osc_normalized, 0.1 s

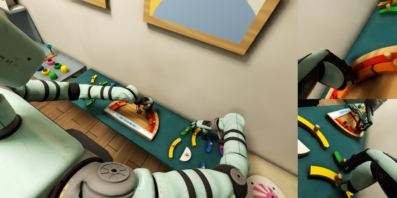R 531 -374 43, 0 0 -100, 9 100 0, 27, tips 13 20 105, 20 59 106, 5 59 105. L 510 -82 37, 1 -6 -100, -92 39 -3, 3, tips 12 -30 104, 20 -44 106, 5 -48 105. Base. Camera 70 -300 707, 58 29 -76, 53 -85 8

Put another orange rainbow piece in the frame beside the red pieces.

[0.000, 0.000, 0.000, 0.000, 0.000, 0.000, 0.34, 0.000, 0.000, 0.000, 0.000, 0.000, 0.000, 0.000, 0.000, 0.000, -0.001, -0.003, -0.014, 0.000, 0.000, 0.000, 1.00, 0.000, 0.000, 0.000, 0.000, 0.000, 0.000, 0.000, 0.000, 0.000, 0.000, 0.000, 0.000]
